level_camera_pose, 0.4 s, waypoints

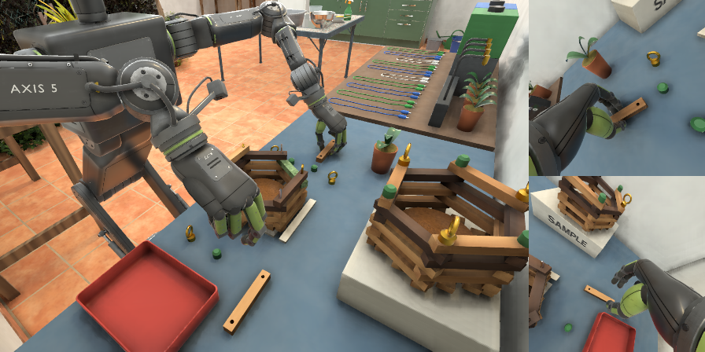R -52 322 284, -2 100 -1, 83 1 -55, 34, tips 15 22 125, 24 71 126, 6 71 125, -10 40 66, -21 39 60. L 181 468 719, -2 100 -1, -83 -1 55, 14, tips 16 -31 125, 24 -61 125, 6 -60 125, -10 -43 55, -22 -42 51. Base. Camera 482, -2 62 78, 100 3 0
R487580321498600499583501445034t500500500i500500500m500500500r500500500l500500500 L545617430498600499417499555014t500500500i500500500m500500500r500500500l500500500 B500500500

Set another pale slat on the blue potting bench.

R496581341499600499583501445034 L545612430498600500417499556034t500510500i500489500m500489500r500501502l500500503
